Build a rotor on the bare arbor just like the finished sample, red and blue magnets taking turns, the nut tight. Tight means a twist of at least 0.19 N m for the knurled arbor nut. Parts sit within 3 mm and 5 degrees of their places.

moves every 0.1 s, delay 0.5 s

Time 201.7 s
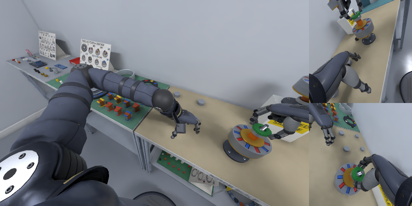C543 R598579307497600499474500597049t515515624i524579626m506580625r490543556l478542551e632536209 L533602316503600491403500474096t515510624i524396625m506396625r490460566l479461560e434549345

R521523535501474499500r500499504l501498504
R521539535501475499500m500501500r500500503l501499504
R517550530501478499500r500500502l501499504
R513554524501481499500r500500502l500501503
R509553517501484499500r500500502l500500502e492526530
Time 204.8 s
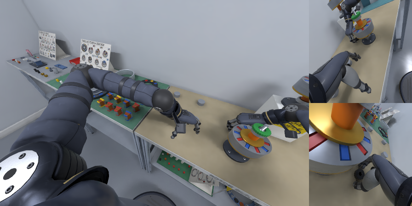C543 R612624331500600500414500551051t515514624i524580626m506580625r490540566l479539559e626559246 L533602316503600491403500474096t515510624i524396625m506396625r490460566l479461560e434549345

Rm499490497r500500497
Rt502521494i499489497m499488496r500500497l501500498
R499498500l500500498
R500489500r500500497l500500498
R500477499i498490498m500489497r500500497l500500498e502487497
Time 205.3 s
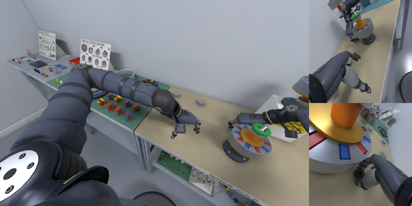C543 R612624331500600500414500551030t515524624i523569625m506570625r490540565l479539558e626559246 L533602316503600491403500474096t515510624i524396625m506396625r490460566l479461560e434549345

R500463497e504479495
R500452496r500501497l500501498e504477493
R499446493500501500500e504475489
R499443490500502500500e505475486
R498445484t501520494r499501499l500501499e505478482
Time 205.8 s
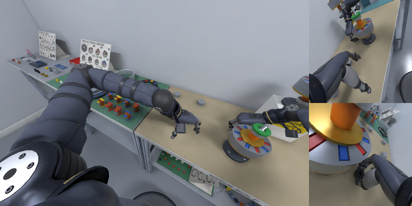C543 R612622331500600500414500551028t515525624i524568625m506569624r490540561l479540555e626558246 L533602316503600491403500474096t515510624i524396625m506396625r490460566l479461560e434549345

R496446481500502501500e504476481
R492450476
R487453473t501519495i499491498m500490497r500501499l500501499
R480464470
R475476468499498500500r500502499e504491475
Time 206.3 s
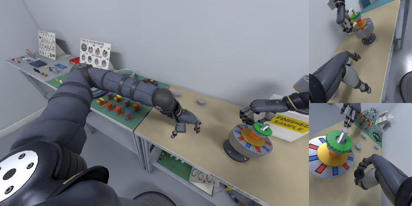C543 R612596328501600500415500552028t515525624i523568625m506569625r490541557l479541552e628546240 L533602316503600491403500474096t515510624i524396625m506396625r490460566l479461560e434548345

R475489474499497500500t502518495e503495480
R479499483500497500500t502517496i499492498e502500488
R489502493m500491497e501502494
R497501499t501516496e500499499
hold
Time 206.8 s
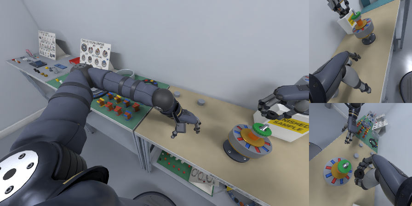C543 R606570315500600501416500554028t515525624i524568625m506569625r490542556l478542551e630536227 L533602316503600491403500474096t515510624i524396625m506396625r490460566l479461560e434548345

Ri499493498
hold
R500501499
R500503499
R500504500
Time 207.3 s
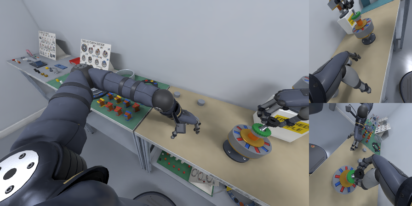C543 R598569307501600500414500550029t515525624i524568625m506569625r490543556l478542551e631535221 L533602316503600491403500474096t515510624i524396625m506396625r490460566l479461560e434549345

R500504500
R500505500
R500505500
R499505499
R499505499
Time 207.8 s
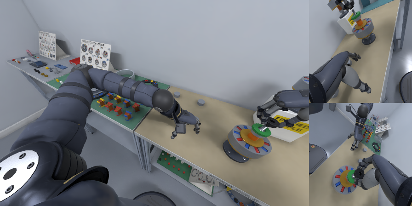C543 R598570307500600500414500550029t515525624i524568625m506569625r490543556l478542551e631536221 L533603316503600491403500474096t515510624i524396625m506396625r490460566l479461560e434549345

R500505500
R500505500
R500505500
R500503500500507500500
R500500500500515500500
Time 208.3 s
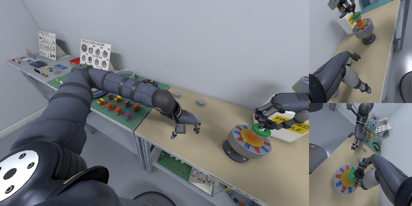C543 R598572307500600500414500550029t515525624i524568625m506569625r490543556l478542551e632537221 L533603316503600491403500474096t515510624i524396625m506396625r490460566l479461560e434549345

R500500499500518500500
R499500500500519500500t503517496
R499500500500519500500e500496487
R500500500500519500500
R500500500500519500500
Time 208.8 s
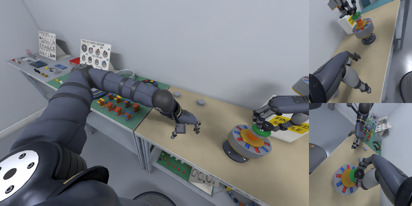C543 R598575307500600500416500554029t515524624i524567625m507569625r490543556l478542551e632538220 L533603316503600491403500474096t515510624i524396625m506396625r490460566l479461560e434549345

R499500500500520500500
R500500500500520500500
R500500500500518500500
R500500500500512500500e499495496
R500500500500505500500
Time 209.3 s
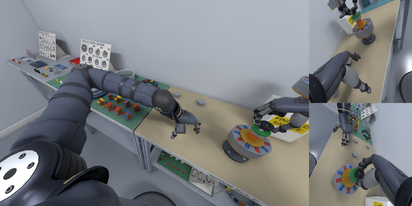C543 R598575307500600500440500580028t515525624i524567625m507569625r490543556l478542551e632537213 L533602316503600491403500474096t515510624i524396625m506396625r490460566l479461560e434549345

hold
hold
R498501499t502510498i499496499m500494498
R494501498t500502500i500499500m500499500
R486501496t500499500i500501500m500501500
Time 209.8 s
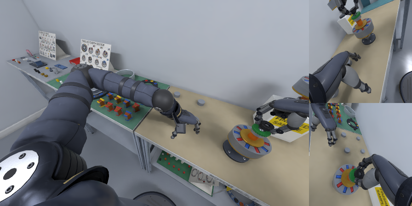C543 R598575307500600500468500595028t515525624i524567625m507569625r490543556l478542551e632535210 L533602316503600491403500474096t515510624i524396625m506396625r490460566l479461560e434549345

R479501491t501497500i500503500m500502500
R485500483t501496500i500505500m500502499
R498499479t500492500i500509500m500507500r500498502l500499502
R516500490t500494500m500506500r500499504l500499503
R530500505r500498507l500498504
R540501513l501498505
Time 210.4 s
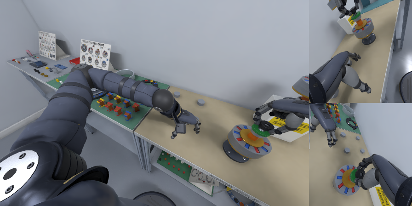C543 R595575306500600500469500595030t515524624i524567625m506571626r490543556l478542551e631534209 L533602316502600491403500474096t515510624i524396625m506396625r490460566l479461560e433549345

R543502516m496489498r500500504l501499503e500499504
R525503525i497493500m497488498r500500502l500500503
R498501533i498491500m499497500r500500502l500500502
R475499522i499498500m500500501
R464499503m501502501r500500502l501500501
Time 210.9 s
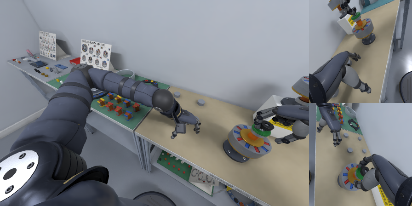C543 R597575302500600500468500595050t515517624i524577625m510587626r490542559l478541553e633537205 L534602316503600491403501474096t515510624i524396625m506396625r490460566l479461560e435549346

R462499491i500501500r500499501l501500501
R464499483t510505501r500499501
R481499471t513513501e500500479
R504500464t506508500l500499501
R523500479t501502500
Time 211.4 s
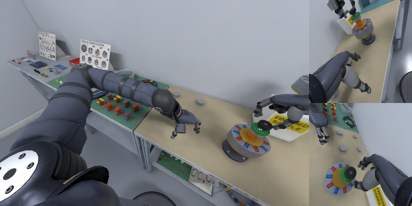C543 R601575314500600500469500595045t515516624i524576625m506576625r490541564l478540558e631534215 L533602316502600491403500474096t515510624i524396625m506396625r490460566l479461560e433548345

R534501500t498499500
R541502511m498497499
R540503515m497487498
R523503525i497491500m498487498
R498501533500501500500i498490500m499497500e498487536 L503500497
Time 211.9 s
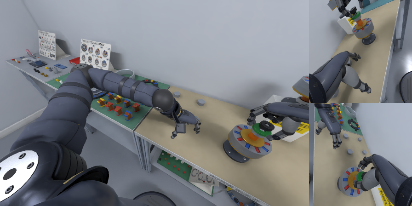C543 R592575302501600500469500595045t517517624i523577625m507577626r490540566l479539559e632534206 L534602316503600491403500474096t515510624i524396625m506396625r490460566l479461560e434549345

R475499522i500498500m500501500e497486526
R463499503 L497500502
R461500491 L497499501
R464499485t510506501i500501500
R481498473t512513501
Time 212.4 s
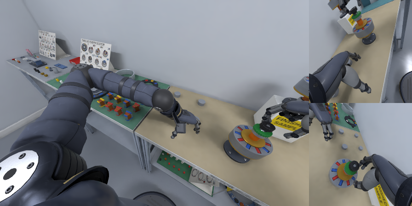C543 R606576308500600500469500595046t515516624i524579625m507576625r490540566l479539560e632536208 L533602316503600491403500474096t515510624i524396625m506396625r490460566l479461560e433548345

R504499464
R524500478t500501500
R535500499
R540501512e500500501
R540502516m497488499
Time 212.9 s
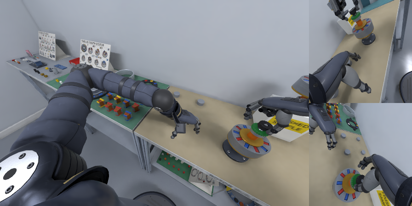C543 R590576310500600500469500595051t512511624i524577625m507577625r490540566l479539560e631532215 L533602316502600491403500474096t515510624i524396625m506396625r490460566l479461560e433549345

R524503525i497492500m497487499 L504501500
R499502533i498491500m499497500
R477500521i500498500m499500500
R464499502m500502500 L496500501
R461499491
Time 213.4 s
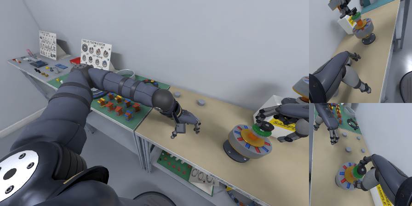C543 R601575303500600501468499595054t516517625i526585626m508586626r490540566l479539560e633536205 L534602316503600491403501474096t515510624i524396625m506396625r490460566l479461560e435549345

R464499484t509505500i500501500e498492497
R481499471t513513501m500501500
R503500464
R523501479t500501500 L500500501
R535501500
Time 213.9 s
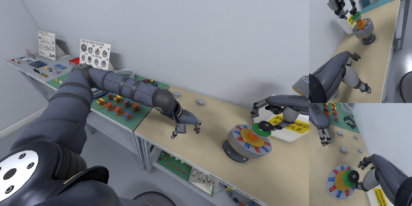C543 R599576313501600500469501595049t507512624i524576626m506576625r490540566l479539560e631533214 L534602316503600491403500474096t515510624i524396625m506396625r490460566l479461560e434549344

R540501512
R540501515m497486499
R523501525i497491499m498487498e500493520 L503500499
R498501534i498490499m500497499e498486536
R476500522i500498500m500501500e497488527
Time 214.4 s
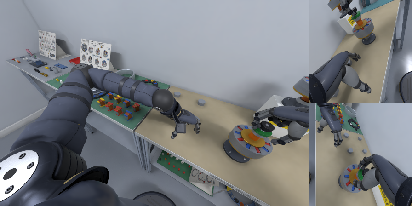C543 R594576300500600501469500595046t517518625i524577626m507580626r490540566l479539560e632535204 L534602316503600491403501474096t515510624i524396625m506396625r490460566l479461560e434549345

R464500503 L497501502
R462499491 L498500501
R464498484t510505501i500501500
R481498473t513513501 L498499499
R504500465
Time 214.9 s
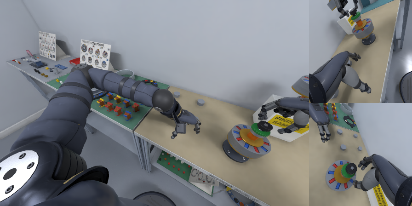C543 R604576312500600500469500595044t515517624i523576625m506574625r490540566l479539560e631534213 L533602316502600492403500474096t515510624i524396625m506396625r490460566l479461560e433549346

R523501479t501502500
R535500500t498499500e500503491
R541501512
R542502512m497488499 L502501501
R530502504i498491500m498489498
